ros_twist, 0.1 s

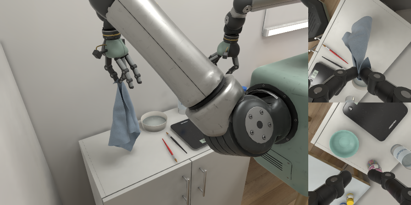R 528 -175 1115, 14 0 -99, 75 66 11, 21, tips 0 -20 145, 23 102 129, 0 19 146, -23 102 129. L 564 308 1194, 0 0 -100, 88 47 0, 0, tips 0 9 145, 23 -77 145, 0 -8 147, -23 -78 145. Camera -175 542 1510, 78 -39 -49, -48 -88 -5

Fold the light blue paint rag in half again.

right_twist: {linear: {x: 0.003, y: 0.001, z: -0.002}, angular: {x: 0.00, y: 0.00, z: 0.00}}
right_gripper: {position: 0.021}
right_thumb: {thumb_x: 0.000, thumb_y: 0.000, thumb_z: 0.000}
right_index: {index_x: 0.000, index_y: 0.000, index_z: 0.000}
right_middle: {middle_x: 0.000, middle_y: 0.000, middle_z: 0.000}
right_ring: {ring_x: 0.000, ring_y: 0.000, ring_z: 0.000}
left_twist: {linear: {x: -0.015, y: 0.002, z: 0.037}, angular: {x: -0.01, y: -0.01, z: 0.66}}
left_gripper: {position: 0.000}
left_thumb: {thumb_x: 0.000, thumb_y: 0.000, thumb_z: 0.000}
left_index: {index_x: 0.000, index_y: 0.000, index_z: 0.000}
left_middle: {middle_x: 0.000, middle_y: 0.000, middle_z: 0.000}
left_ring: {ring_x: 0.000, ring_y: 0.000, ring_z: 0.000}
